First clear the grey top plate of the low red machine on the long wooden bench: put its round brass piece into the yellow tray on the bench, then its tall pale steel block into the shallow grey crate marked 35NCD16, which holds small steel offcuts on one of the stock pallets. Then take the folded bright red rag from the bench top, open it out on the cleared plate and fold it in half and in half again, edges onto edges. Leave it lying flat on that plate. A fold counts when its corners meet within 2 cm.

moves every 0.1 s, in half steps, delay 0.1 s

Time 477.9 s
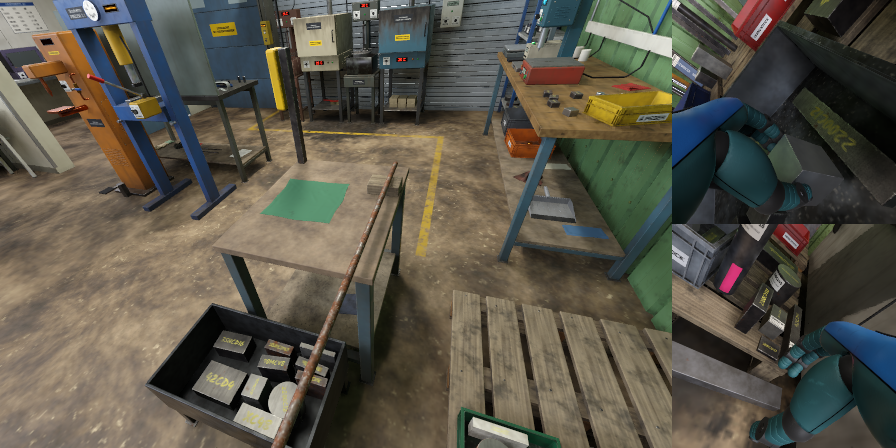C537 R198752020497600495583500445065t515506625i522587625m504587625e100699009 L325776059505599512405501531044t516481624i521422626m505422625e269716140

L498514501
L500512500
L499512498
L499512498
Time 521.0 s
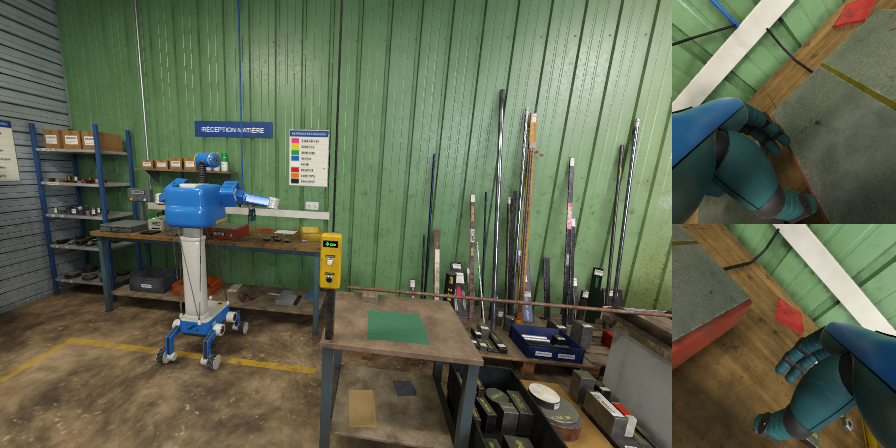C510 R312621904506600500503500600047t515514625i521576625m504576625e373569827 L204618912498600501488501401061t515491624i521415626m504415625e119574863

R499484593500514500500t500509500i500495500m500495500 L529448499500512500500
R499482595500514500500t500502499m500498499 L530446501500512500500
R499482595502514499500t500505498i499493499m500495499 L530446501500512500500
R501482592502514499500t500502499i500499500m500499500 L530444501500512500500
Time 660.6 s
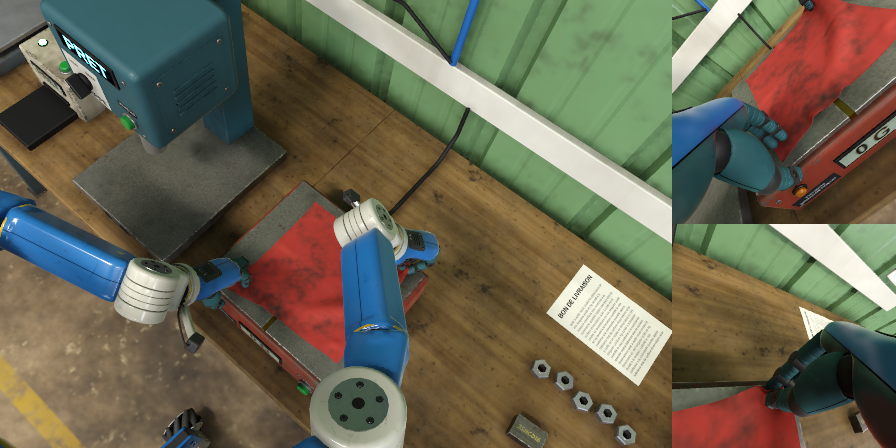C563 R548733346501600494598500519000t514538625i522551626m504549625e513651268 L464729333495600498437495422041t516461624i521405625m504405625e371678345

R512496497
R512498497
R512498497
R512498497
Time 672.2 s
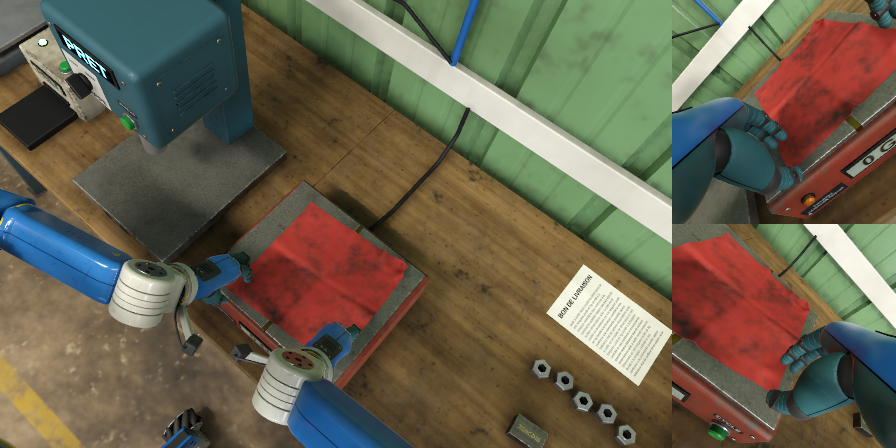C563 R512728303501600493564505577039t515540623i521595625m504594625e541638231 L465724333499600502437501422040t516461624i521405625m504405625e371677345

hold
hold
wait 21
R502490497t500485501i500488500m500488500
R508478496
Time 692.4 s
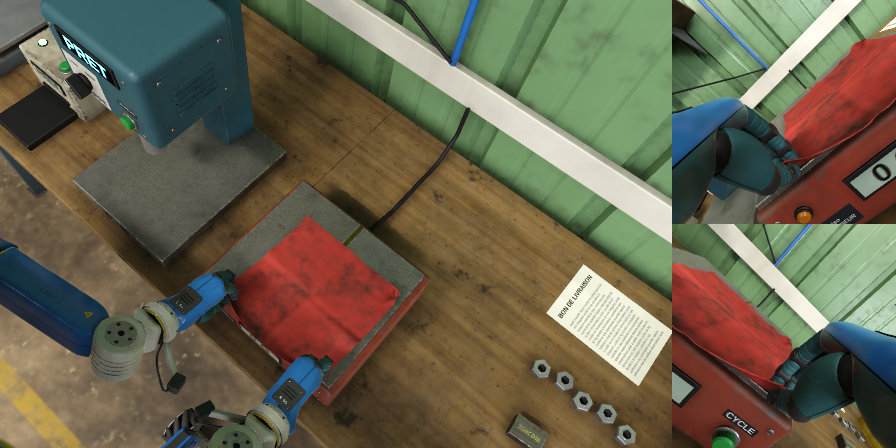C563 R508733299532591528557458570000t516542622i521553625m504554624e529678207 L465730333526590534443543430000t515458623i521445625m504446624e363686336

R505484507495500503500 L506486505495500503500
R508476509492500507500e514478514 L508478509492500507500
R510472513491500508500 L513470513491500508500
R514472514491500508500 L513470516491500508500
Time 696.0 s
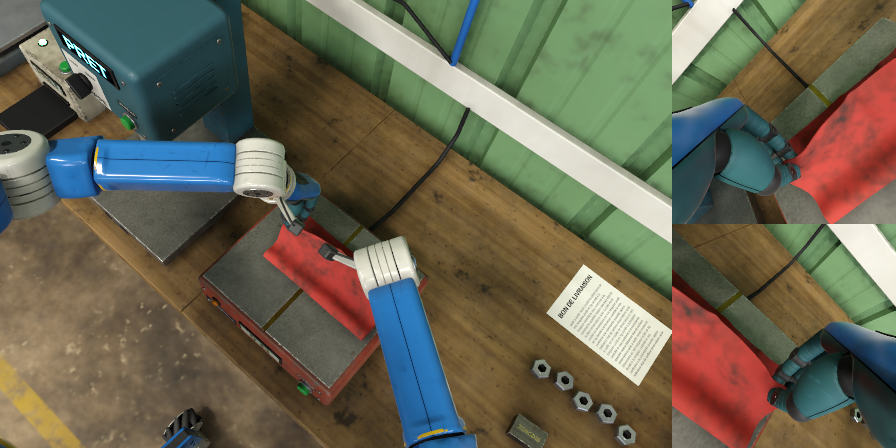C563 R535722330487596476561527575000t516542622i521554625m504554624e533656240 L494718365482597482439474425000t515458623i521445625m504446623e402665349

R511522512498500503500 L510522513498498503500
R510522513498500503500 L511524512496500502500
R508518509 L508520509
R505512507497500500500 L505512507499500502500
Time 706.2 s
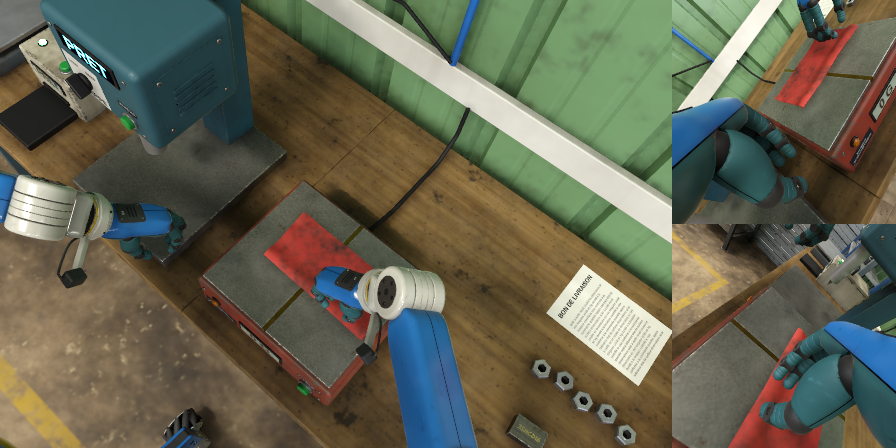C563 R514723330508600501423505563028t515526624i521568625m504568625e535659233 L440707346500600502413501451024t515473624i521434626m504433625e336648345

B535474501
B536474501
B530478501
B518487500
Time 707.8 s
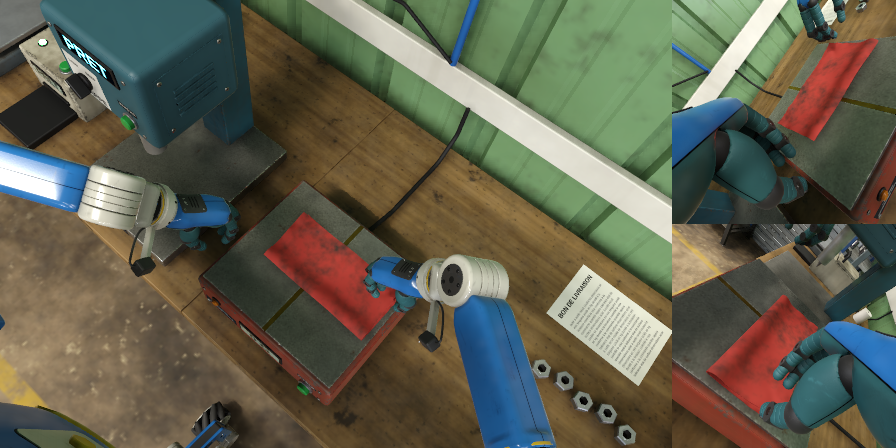C563 R535722335507600501423505563028t515526624i521568625m504568625e556659238 L461707350499600502413501451024t515473624i521434626m504433625e357648350

R500514497
R498516496
R499518494
R499520494
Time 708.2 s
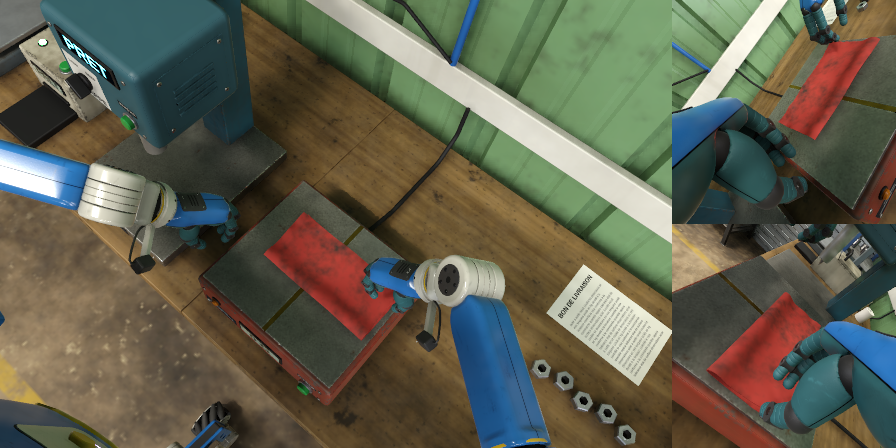C563 R535725335507600500423505563028t515526624i521568625m504568625e556660238 L461707351499600502413501451024t515473624i521434626m504433625e357648350

R498520496500500497500
R500520497
R500518497
R498518496
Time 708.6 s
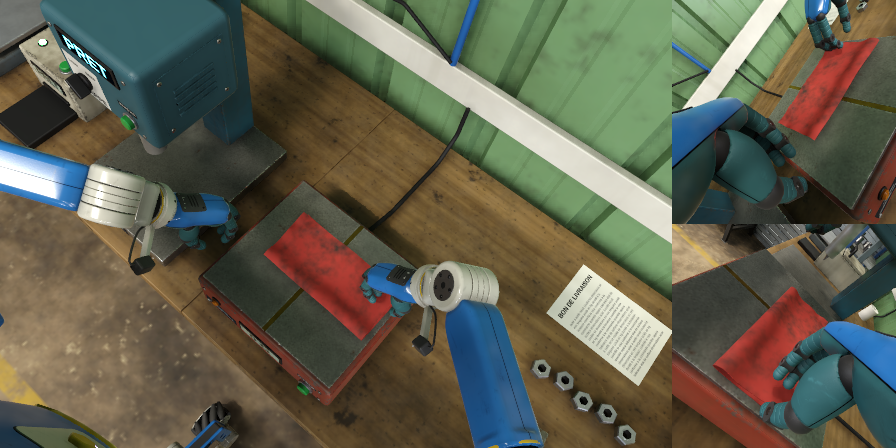C563 R535730335509600500423506563028t515526624i521568625m504568625e555662238 L461707351499600502413501451024t515473624i521434626m504433625e357648350

R498514496
R500510497
hold
hold
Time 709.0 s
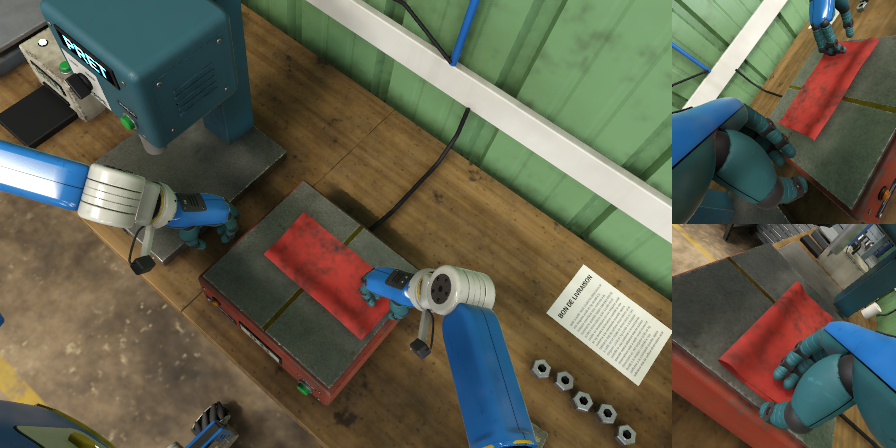C563 R535733335508600500423506563028t515526624i521568625m504568625e554664239 L461707351499600502413501451024t515473624i521434626m504433625e357648350

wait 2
R501500496
R504500495i500501501
R506500492502500501500
R509500489502500504500i501500501
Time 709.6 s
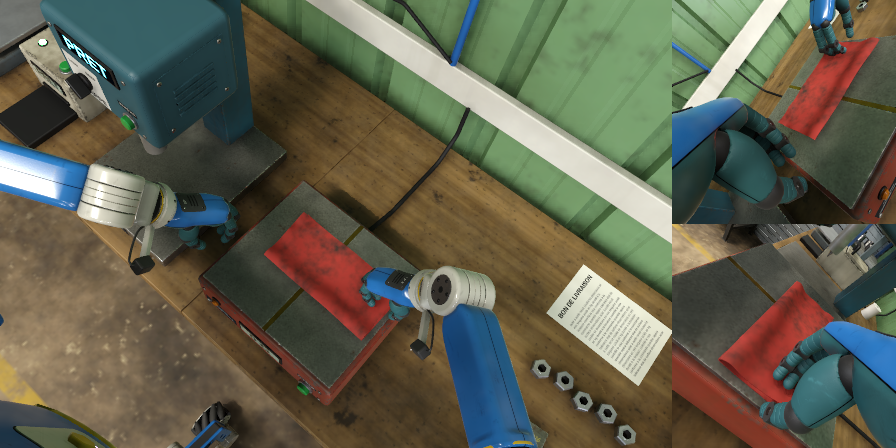C563 R535733335508600501423506563028t515526624i521568625m504568625e554664238 L461707351499600502413501451024t515473624i521434626m504433625e357648350

R509502489503500505500
R510502490
R509502489503500502500
R510502488503500502500i500500499
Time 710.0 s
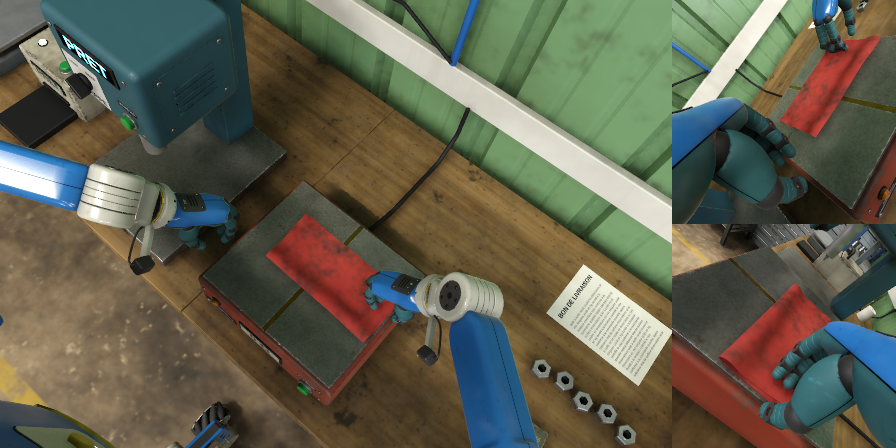C563 R537733333506600503423503563028t515525624i522569626m504568625e554665236 L461707351499600502413501451024t515473624i521434626m504433625e357648350

R509502489503500505500
R510502490i499500499
R510500490503500502500
R509500489503500502500
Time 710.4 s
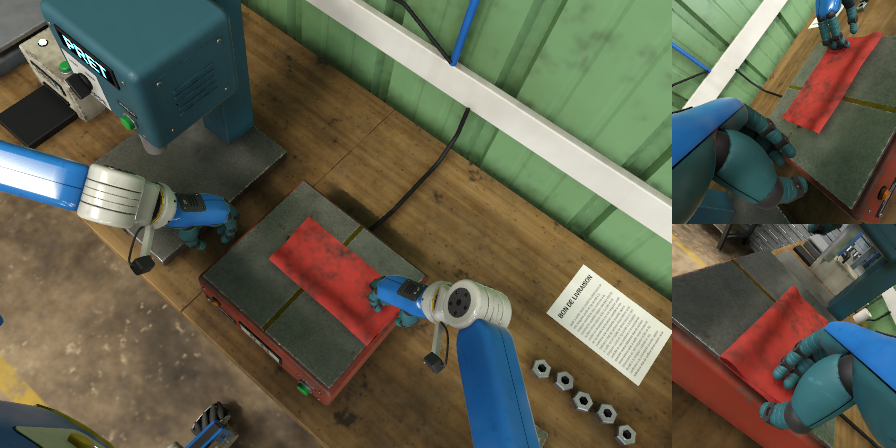C563 R538734332503600505423499563028t515525624i521569625m504568625e554666234 L461707351499600502413501451024t515473624i521434626m504433625e357648350

R509500489503500505500
R509500489
R506500492503500502500
R505500494
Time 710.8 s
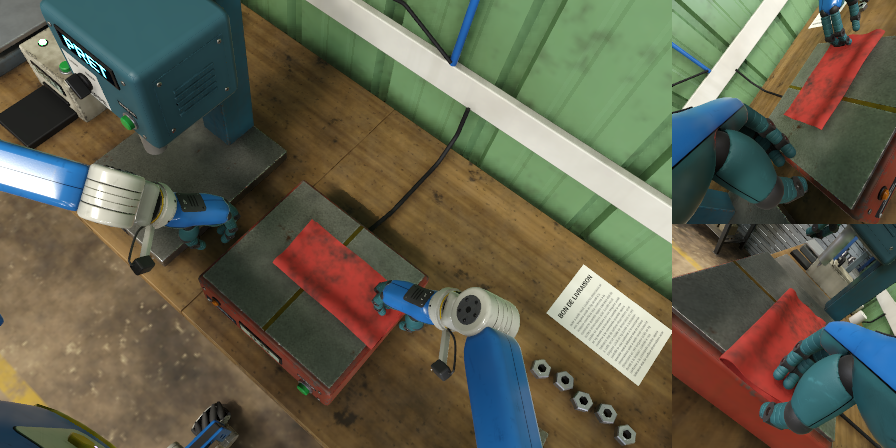C563 R540734330500600507423496563028t515525624i521569625m504568625e555667232 L461707351500600502413501451024t515473624i521434626m504433625e357648350

hold
hold
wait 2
R501500498502500504500i501500501
R502502497507500508500
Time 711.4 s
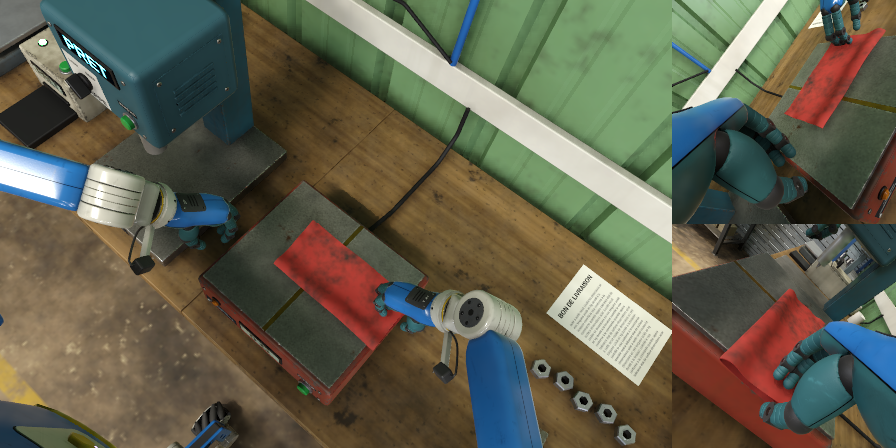C563 R540734330500600508423495563028t515525624i521569625m504568625e555667231 L461707351499600502413501451024t515473624i521434626m504433625e357648350

R504502495512500514500
R502504494515500517500
R502506494518500519500
R502506494518500519500
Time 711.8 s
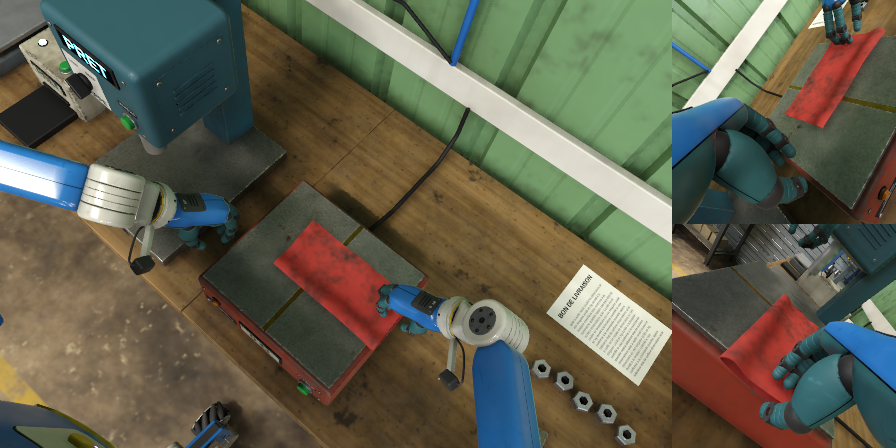C563 R541734330491599515424484562028t515525624i522569626m504568625e553671228 L461707351499600502413501451024t515473624i521434626m504433625e357648350

R501506496517500521500i499499499
R501506496517500521500
R501506496518500522500e482526501
R501508496519500521500i500501500
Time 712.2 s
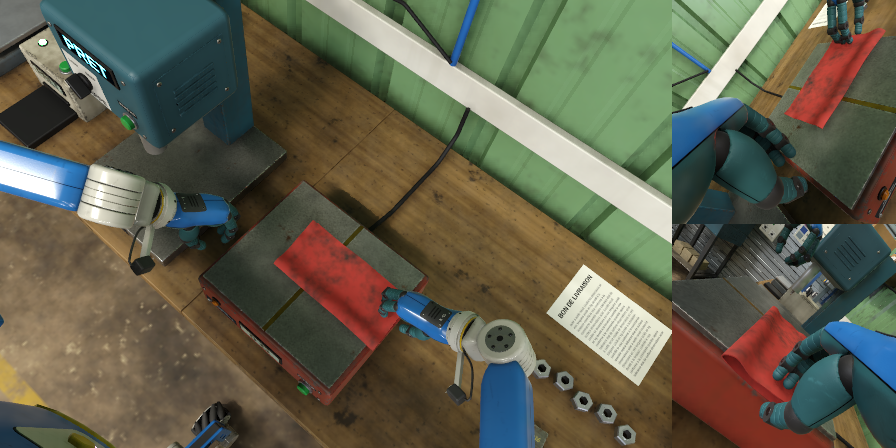C563 R540735330478594526427466559027t515525624i521568625m504568625e550677226 L461707351499600502413501451024t515473624i521434626m504433625e357648350

R500506497518500519500
R500506497518500519500
R500506497517500521500
R498506499517500521500
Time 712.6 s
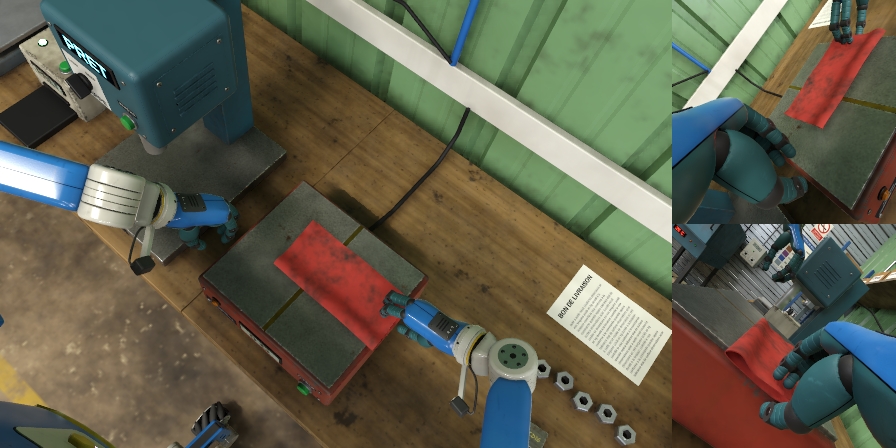C563 R540735330465586538433449554028t515525624i521568625m504569625e546682226 L461707351499600502413501451024t515473624i521434626m504433625e357648350

R498506499515500517500
R498502499510500510500
R498500499
R498498499502500501500
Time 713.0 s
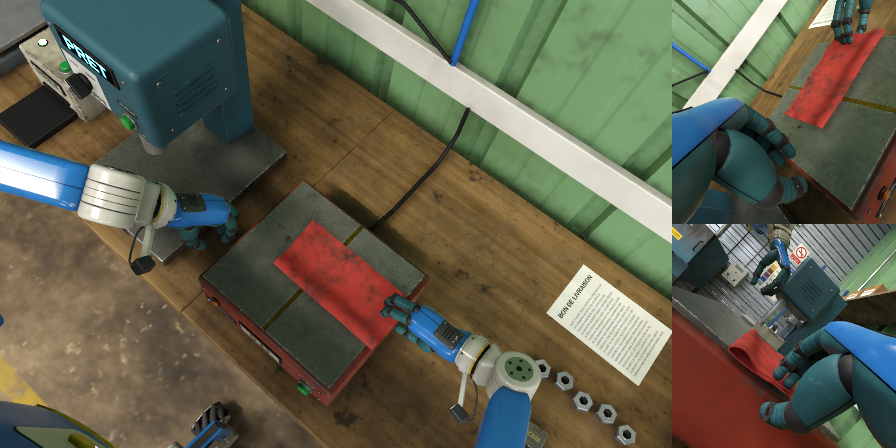C563 R540736330455577546440436548028t515525624i521568625m504569625e542685229 L461707351499600502413501451024t515473624i521434626m504433625e357648350

R498498499
hold
hold
R498496499t500505500i500496500m500495500
R498494499
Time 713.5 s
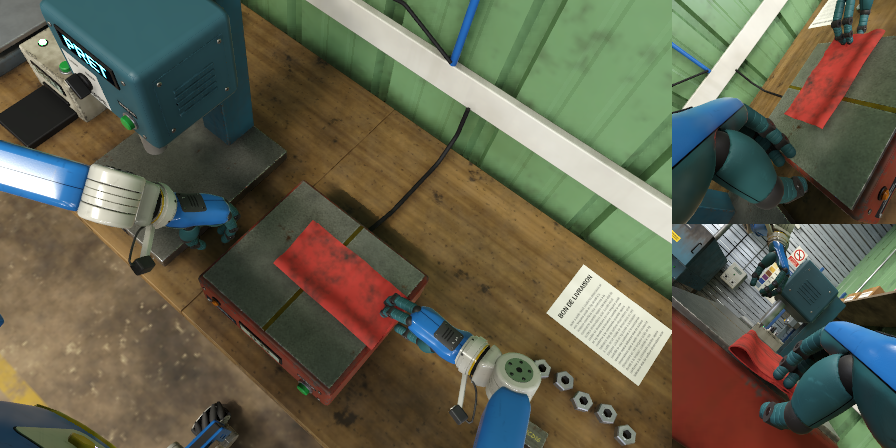C563 R540736330455576546440436548028t515526624i521568625m504569625e542685230 L461707351499600502413501451024t515473624i521434626m504433625e357648350

R501494498i500496500m500495500
R502494497t500499500i500501500m500499499
Rt500504499i500498500m500497499
Rt500502500i500497500m500497500
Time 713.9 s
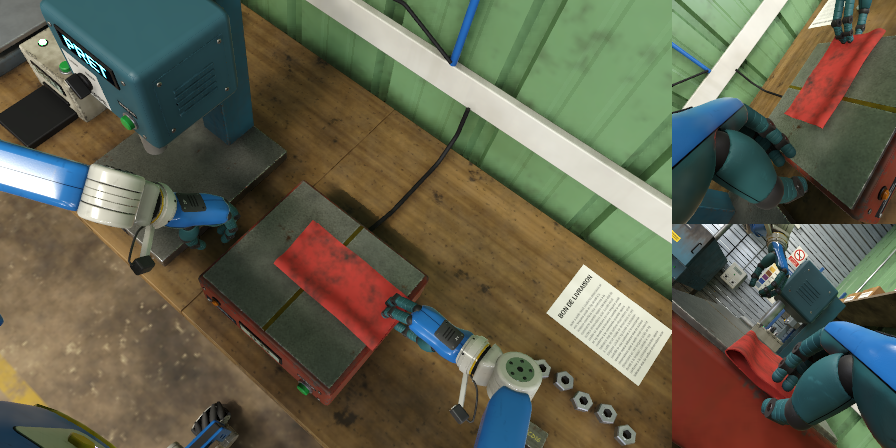C563 R540735330455576546440436548021t515529624i521565625m504565625e542685230 L461707351499600502413501451024t515473624i521434626m504433625e357648350

Rt500504499i500497499m500498499
Rt501509497i500494498m500496498
Rt501513496i500492497m500494498
Ri500493498
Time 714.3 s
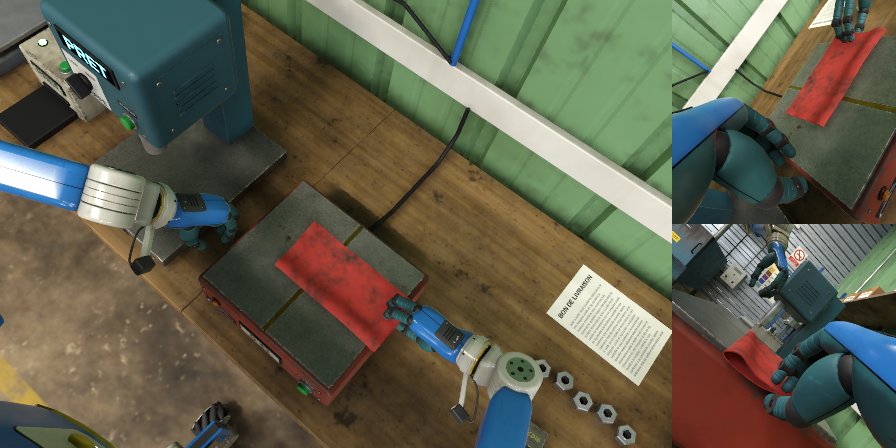C563 R540735330455576546440436548010t516536622i521561624m504562624e542685229 L461707351499600502413501451024t515473624i521434626m504433625e357648350

Rt500503500i500498500m500498500
Rt500497501i500502501m500500501
hold
Rt500498501i500500501
R494498501495500496500t500501500i500499500m500498500
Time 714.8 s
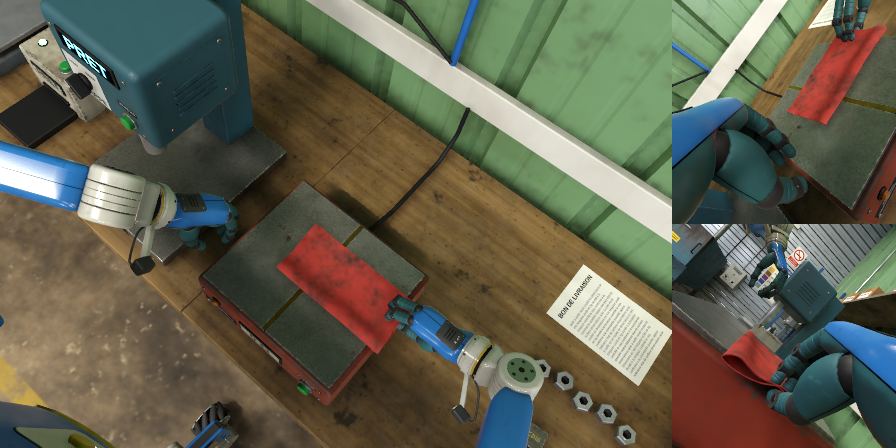C563 R540735330455576546440436548006t516539622i521559624m504561625e542685229 L461707351499600502413501451024t515473624i521434626m504433625e357648350

R494496501490500490500t500502500i500498500
R493494502488500486500t500504499i500497499m500497499
R493494502488500486500t500505499i500496499m500497499
R493494502488500486500t500501500i500499500m500498500
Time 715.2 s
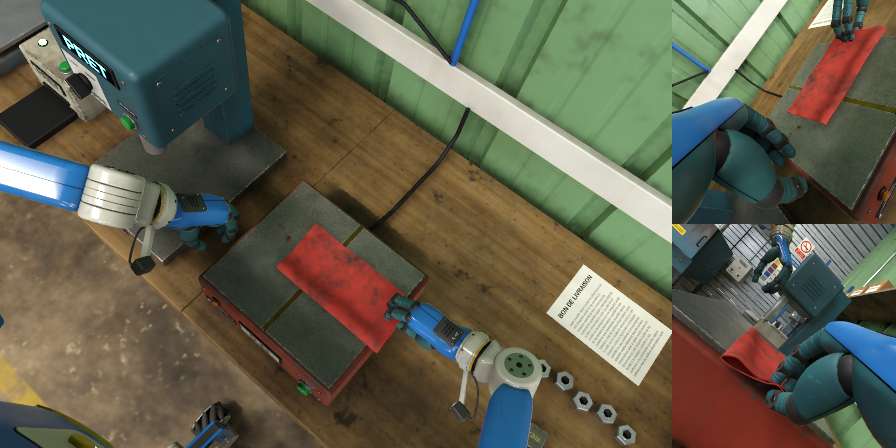C563 R540734330459581542437441551005t516539622i521558624m504560625e544684228 L461707351499600502413501451024t515473624i521434626m504433625e357648350

R493494502490500487500t500501500e518480497
R494494501492500491500
Rt500502500m500499500
R498498499
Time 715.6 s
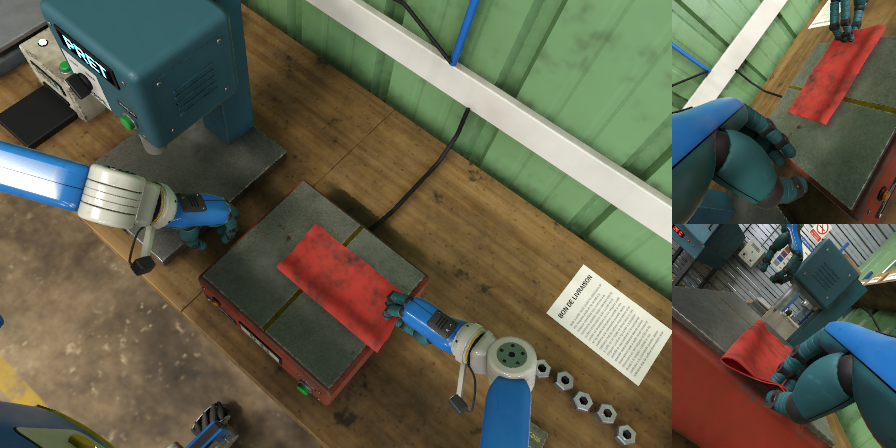C563 R540734331467587537432451555003t516539623i521557624m504558624e547681226 L461707351499600502413501451024t515473624i521434626m504433625e357648350

Ri500499500
Rm500499500
Rt500502499
R497498500i500499500m500498500
R497496500497500498500
R497492500497500495500t500502500i500498500
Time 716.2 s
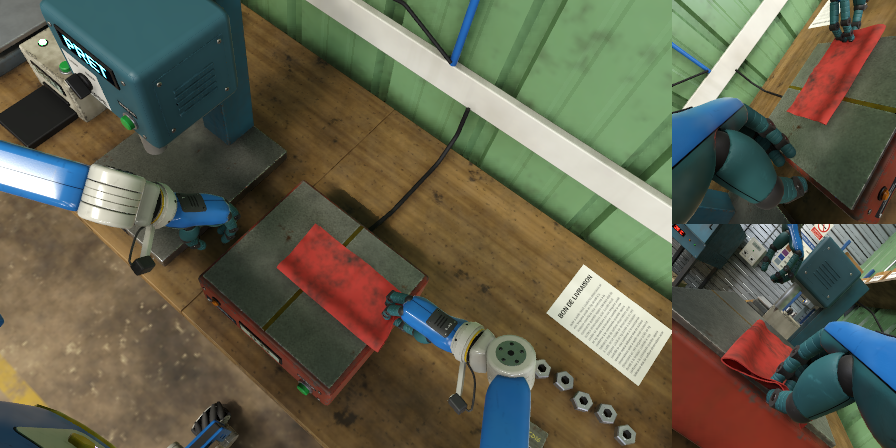C563 R539734331467587536432451555001t516540623i521556624m504557624e547680226 L461707351499600502413501451024t515473624i521434626m504433625e357648350

R497492500495500493500t500503499i500498499
R497492500495500496500t500505499i500497499m500498500
R497492500495500496500t500506498i500496498m500498499
R497492500498500496500
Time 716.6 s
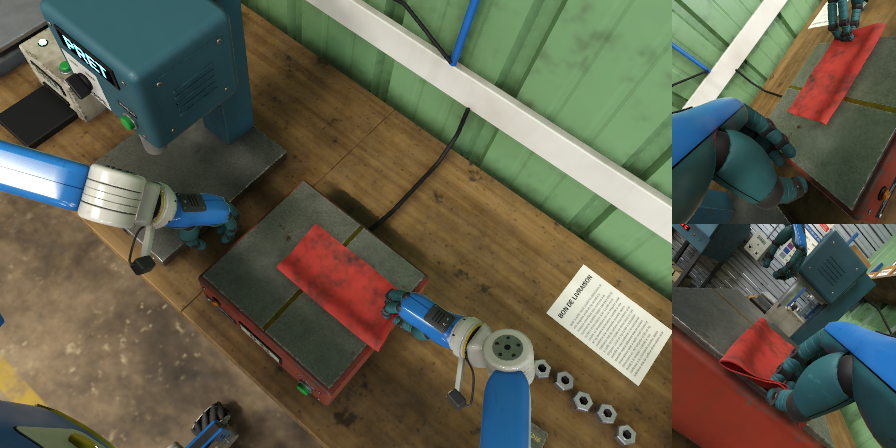C563 R539733331470590533431456557000t516542623i521556624m504555625e548679226 L461707351499600502413501451024t515473624i521434626m504433625e357648350

Rt500506498i499495499m500498499
hold
hold
hold
Ri500495498
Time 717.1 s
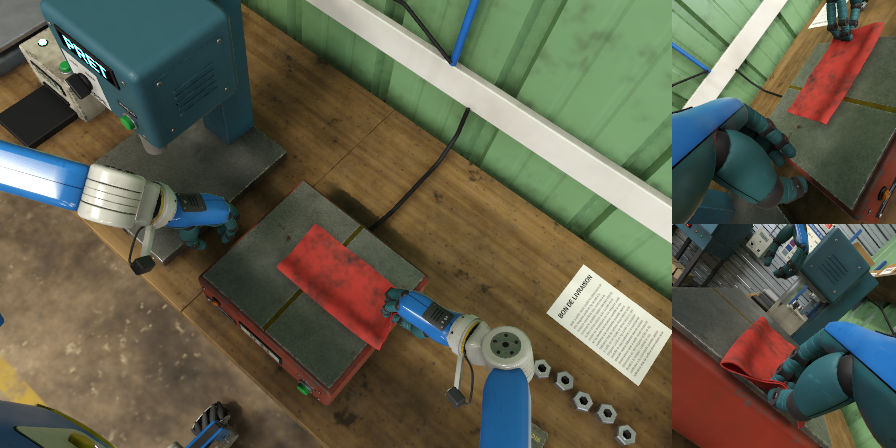C563 R539733331471590532430457557000t515542623i521555625m504554624e549678226 L461707351499600502413501451024t515473624i521434626m504433625e357648350

hold
hold
R501496496
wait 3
R497494500497500498500
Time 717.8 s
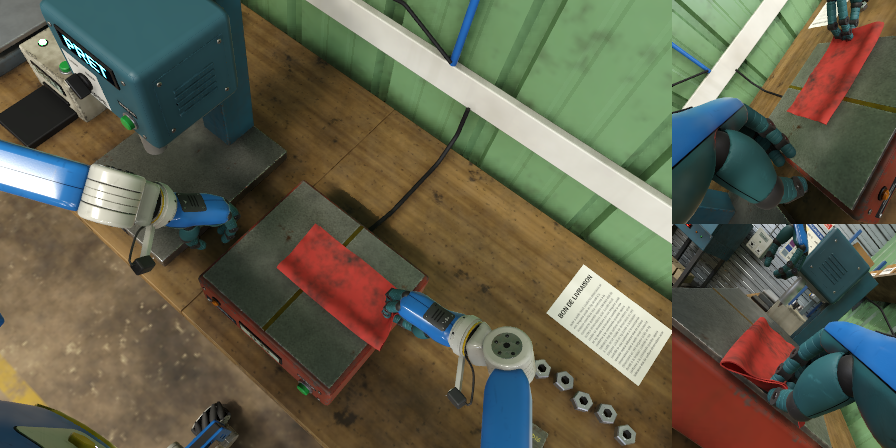C563 R539733331471590532430457557000t515542623i521555625m504554624e549678226 L461707351499600502413501451024t515473624i521434626m504433625e357648350

R493488502495500496500
R488476508493500492500
R483470512490500490500
R480466515490500487500
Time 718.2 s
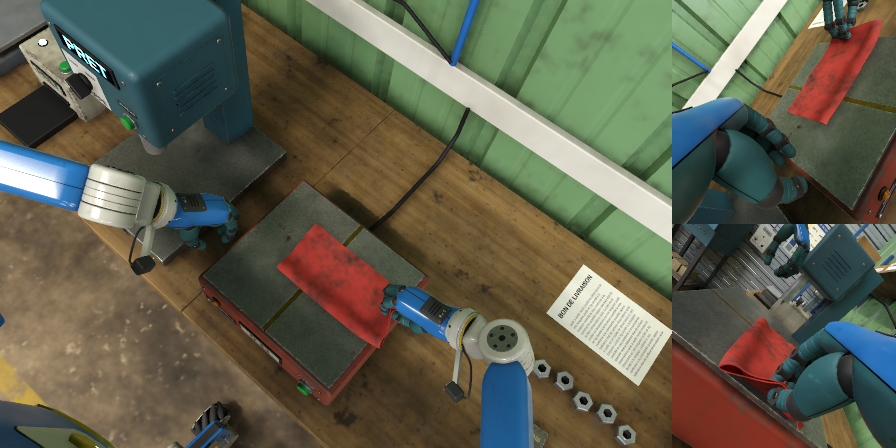C563 R538730333475592529428462559000t515542623i521555625m504554624e550676226 L461707351499600502413501451024t515473624i521434626m504433625e357648350

R479464514490500487500
R479466514490500487500
R479466514489500488500
R478468518490500490500
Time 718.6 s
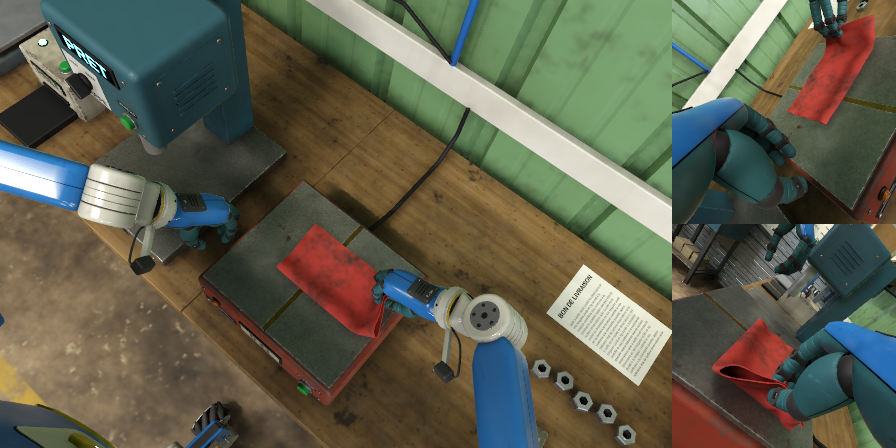C563 R534724335484596522425473561000t515542623i521555625m504554624e553671229 L461707351499600502413501451024t515473624i521434626m504433625e357648350

R476468517492500488500
R475468518492498488500
R476468517489500488500
R473470517489500488500
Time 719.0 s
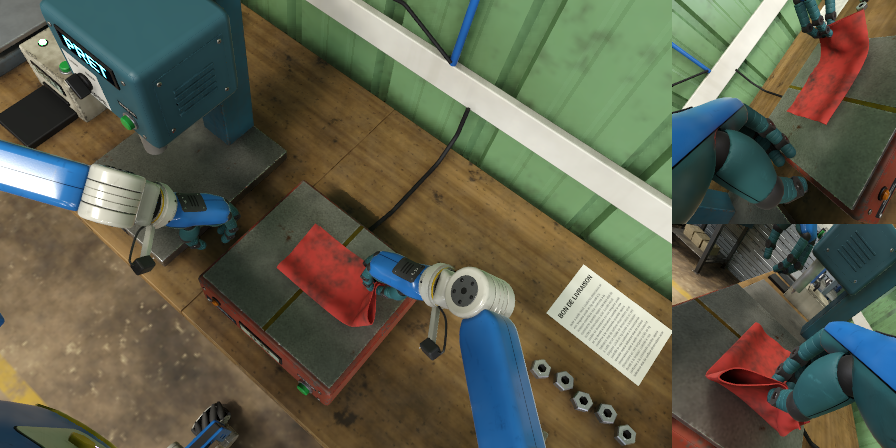C563 R530719339491598515423484562000t515542623i521555625m504554624e555665234 L461707351499600502413501451024t515473624i521434626m504433625e357648350

R472474519490500487500
R473476522490500487500
R473478522490500487500e494466546
R473480522490500487500
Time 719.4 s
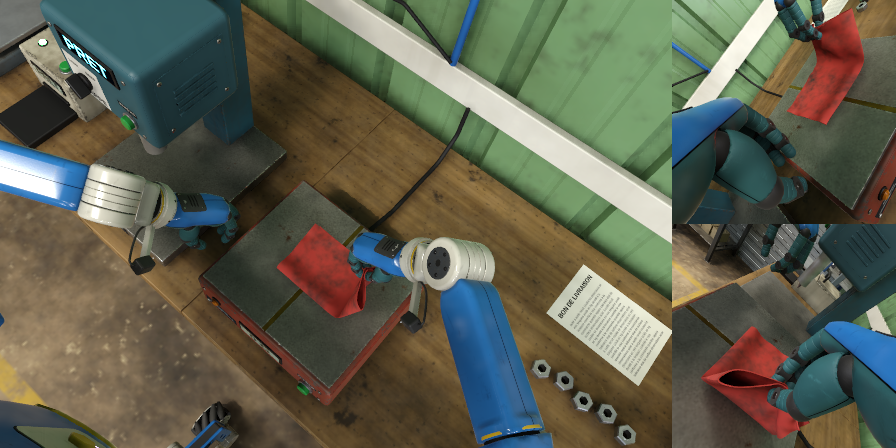C563 R525714343500600507423495563000t515542623i521555625m504554624e555659241 L461707351499600502413501451024t515473624i521434626m504433625e357648350

R473480522490500487500
R478484515492500491500
R485488509495500493500
hold
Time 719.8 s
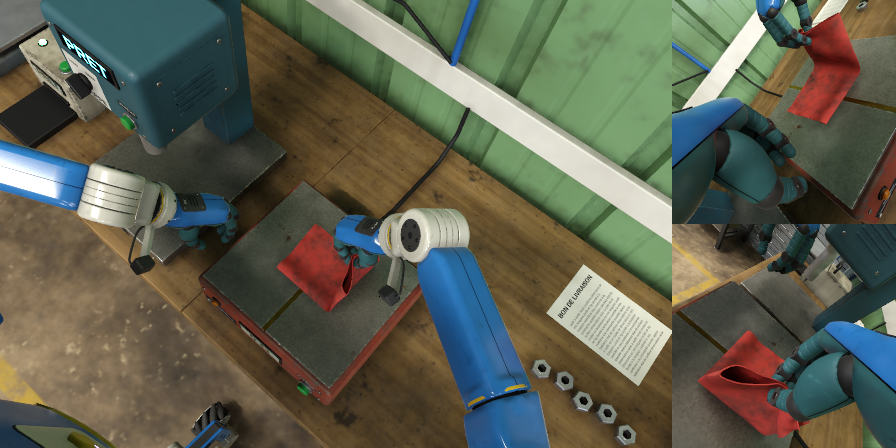C563 R521712347508600501423506563000t515542623i521555625m504554624e553653250 L461707351499600502413501451024t515473624i521434626m504433625e357648350

R498496499498500499500
R501498496
hold
hold
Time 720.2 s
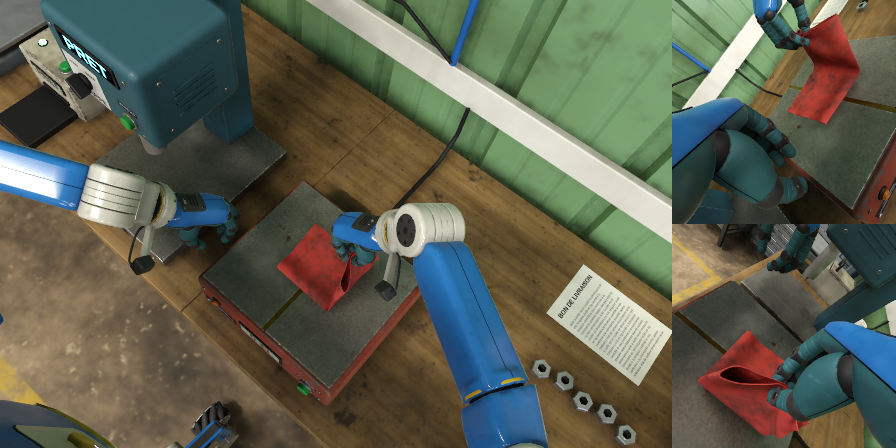C563 R520711347509600500423507563000t515542623i521555625m504554624e552653251 L461707351499600502413501451024t515473624i521434626m504433625e357648350

hold
hold
R497498500
R492500504497500498500
R484504510495500493500
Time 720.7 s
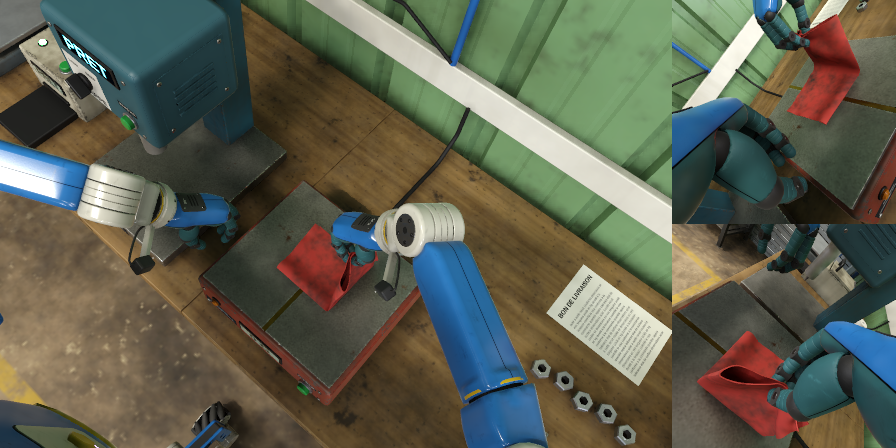C563 R520712348509600500423507563000t515542623i521555625m504554624e552653252 L461707351499600502413501451024t515473624i521434626m504433625e357648350

R476508517493500489500
R473510522493500489500
R471510520492500491500
R474510520492500491500
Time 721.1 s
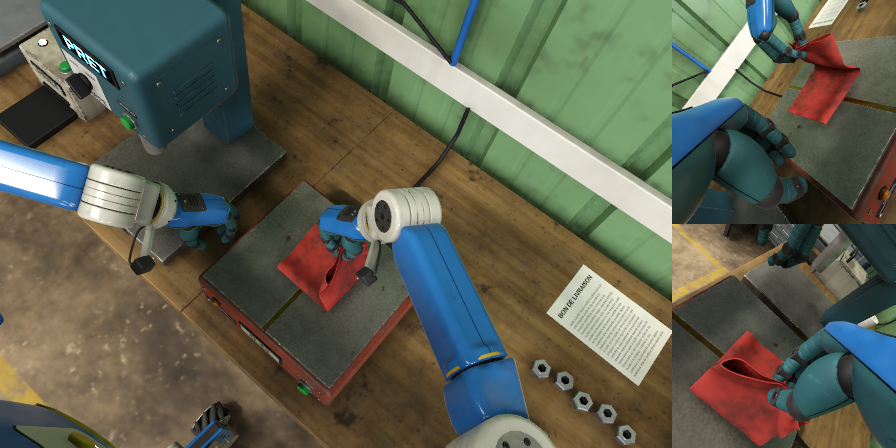C563 R516714351515599494424515563000t515542623i521555625m504554624e549652258 L461707351499600502413501451024t515473624i521434626m504433625e357648350

R475514518492500491500
R476518517496500492500
R479518514497500495500
R480520512497500495500
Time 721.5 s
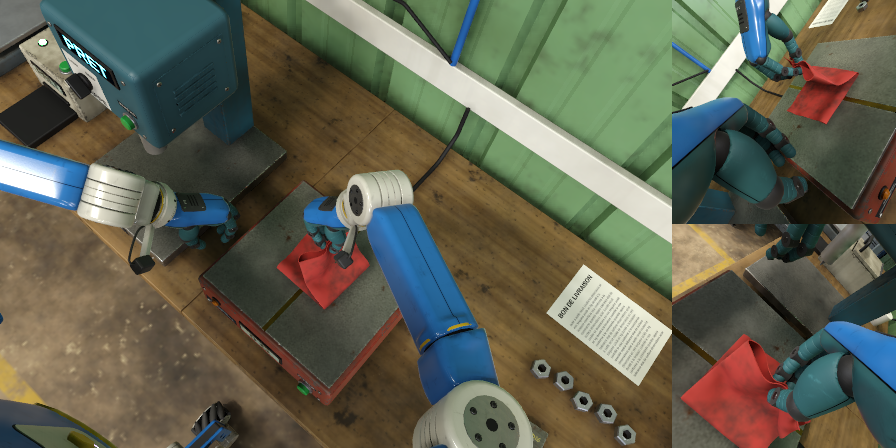C563 R511718355521597490425523562000t515542623i521555625m504554624e542651266 L461707351499600502413501451024t515473624i521434626m504433625e357648350

R480520512497500495500
R480522512497500495500
R482524513497500495500
R483524512497500495500
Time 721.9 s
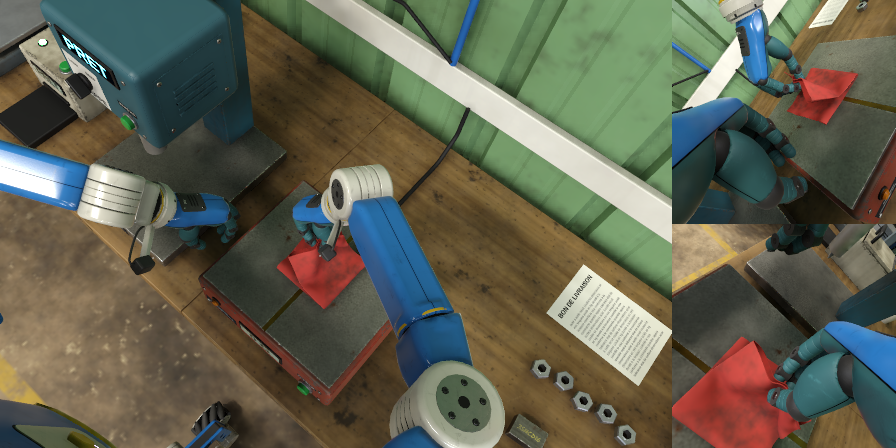C563 R507723358524596486426527561000t515542623i521555625m504554624e537653271 L461707351499600502413501451024t515473624i521434626m504433625e357648350

R484524510498500496500
R488518508500500497500
R492512504500500497500
hold
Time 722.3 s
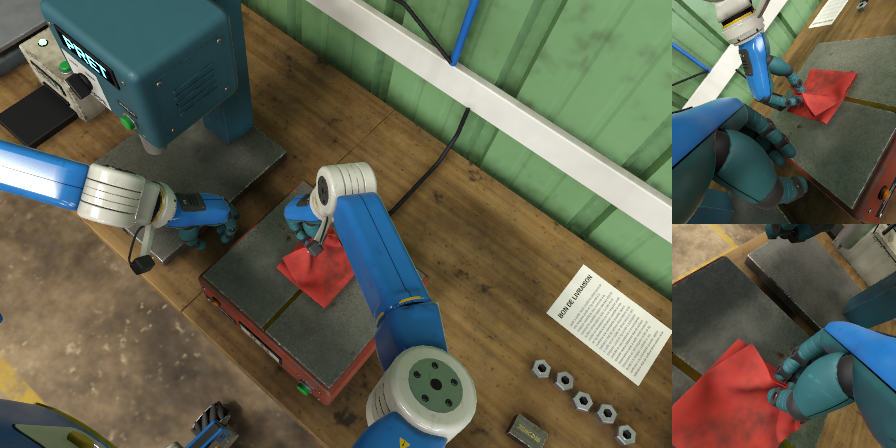C563 R504728361527595485426530560000t515542623i521555625m504554624e530654275 L461707351499600502413501451024t515473624i521434626m504433625e357648350

hold
hold
hold
R500500497
R498502499498500499500
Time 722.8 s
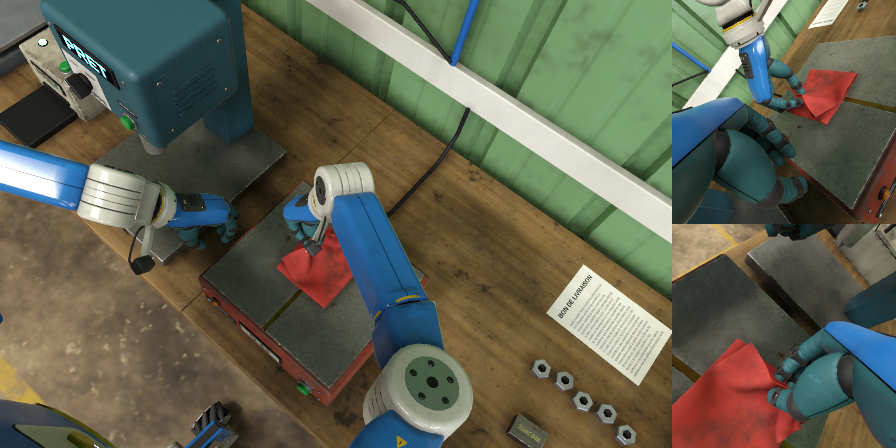C563 R504728361527595485426531560000t515542623i521555625m504554624e530655276 L461707351499600502413501451024t515473624i521434626m504433625e357648350

R496506499495500496500
R494508501495500493500
R493510502493500492500
R493510502495500493500
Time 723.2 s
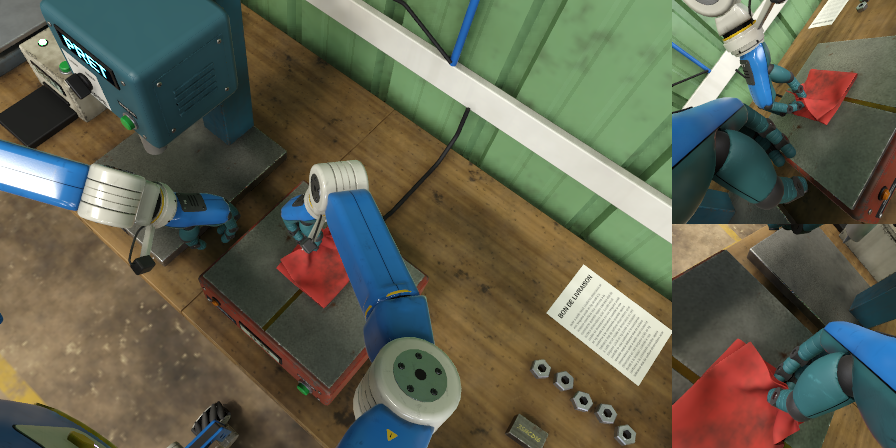C563 R504730362530594482427535559000t515542623i521555625m504554624e527655277 L461707351499600502413501451024t515473624i521434626m504433625e357648350

R494506501497500495500
R498502499498500496500
R500500497
hold
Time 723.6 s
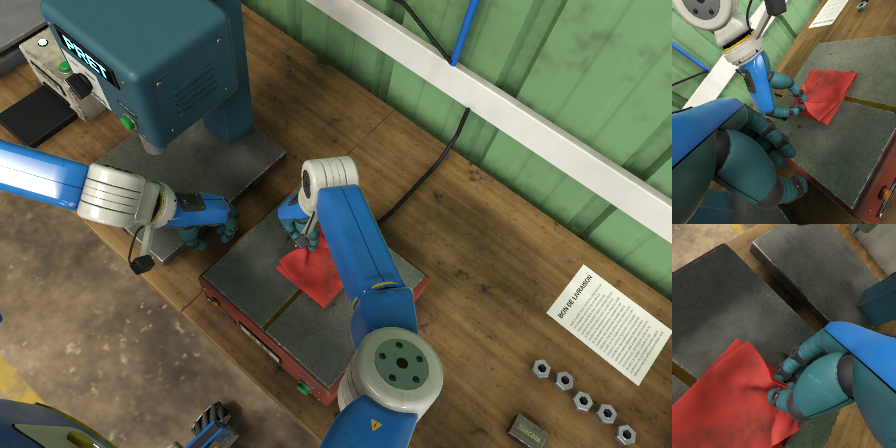C563 R503732362533592479429539558000t515542623i521555625m504554624e522655280 L461707351499600502413501451024t515473624i521434626m504433625e357648350

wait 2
R500496497
hold
R500496497500498500500t501505499i500497499m501500500
R500496497500494500500t500497500i500502500m500505501
R498494496502490501500t500489501i500509500m500510501
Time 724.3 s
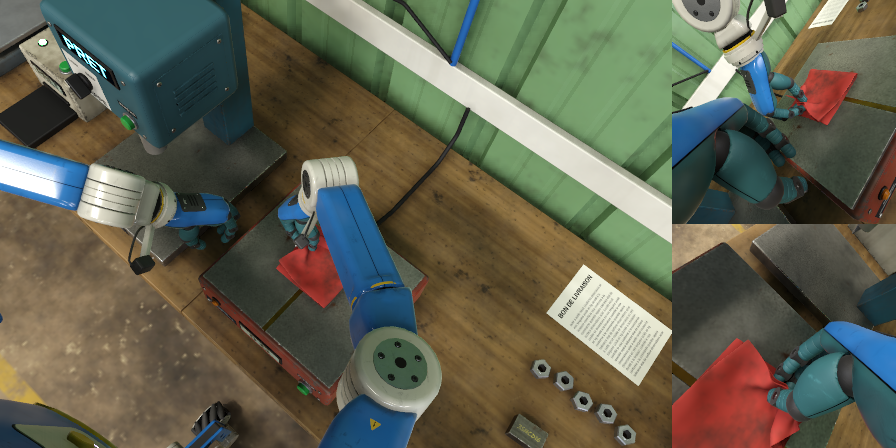C563 R503732362533592479429539558000t515542623i521555625m504554624e522655280 L461707351499600502413501451024t515473624i521434626m504433625e357648350

R497494498502484501500t500486502i500510501m500511501
R498494496502480501500i500509501
R497494498500478503500
R497494498500480503500i500501500
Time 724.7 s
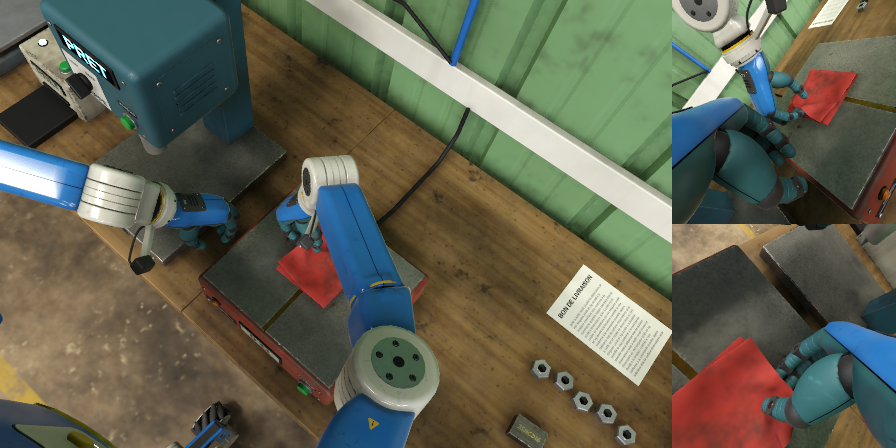C563 R502732363535592483423538551020t515530625i521565625m504565625e521655281 L461707351499600502413501451024t515473624i521434626m504433625e357648350

R497494498500486500500
hold
R501496496500498500500
hold
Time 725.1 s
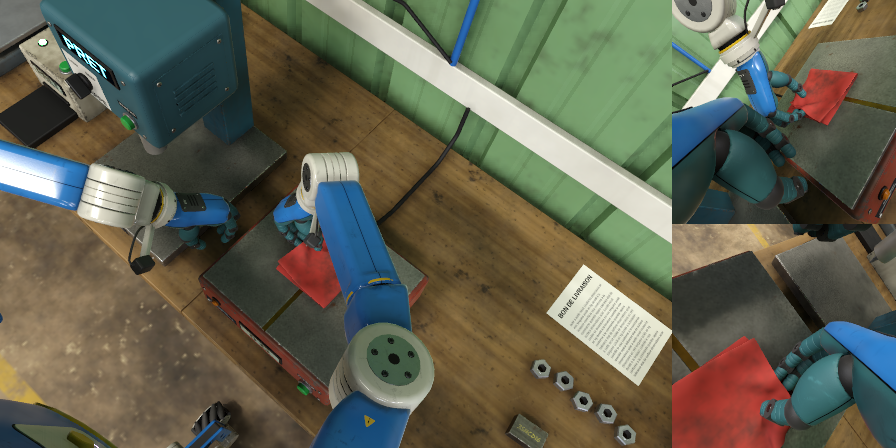C563 R501731363536593487418538543023t515528625i521566625m504566625e520655281 L461707351499600502413501451024t515473624i521434626m504433625e357648350

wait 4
R501496496
hold
hold
hold
R500496497
R496496499
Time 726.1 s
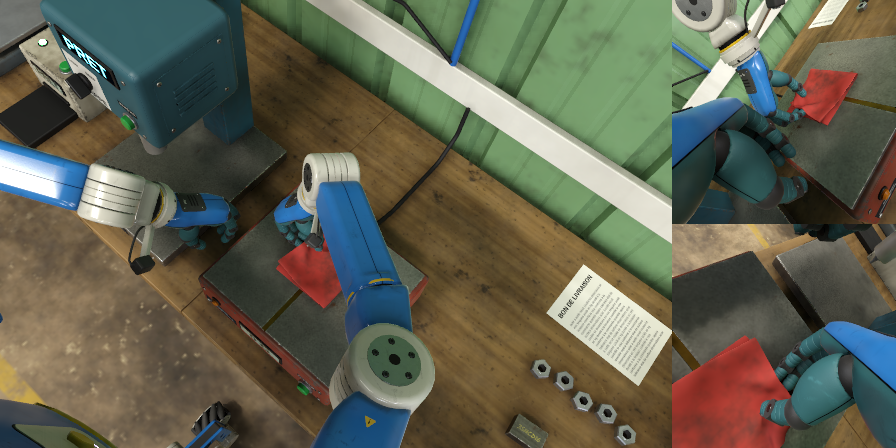C563 R501731363535593487417537542023t515528625i521566625m504566625e520655281 L461707351499600502413501451024t515473624i521434626m504433625e357648350

R490496503502500501500
R486496504
R485496506
R485492506502500501500
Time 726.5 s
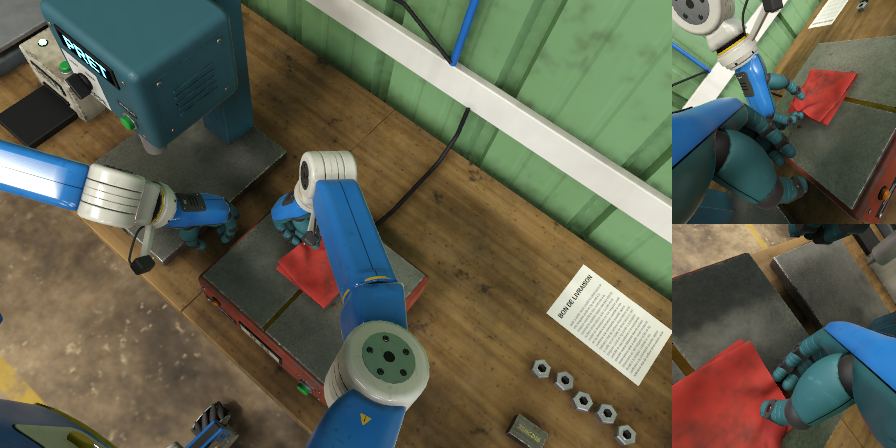C563 R499731364535593487417537542023t515528625i521566625m504566625e519655282 L461707351499600502413501451024t515473624i521434626m504433625e357648350

R490482503503502505500e502490504
R492468501505504507500
R498458499507504508500
R498454499505506509500
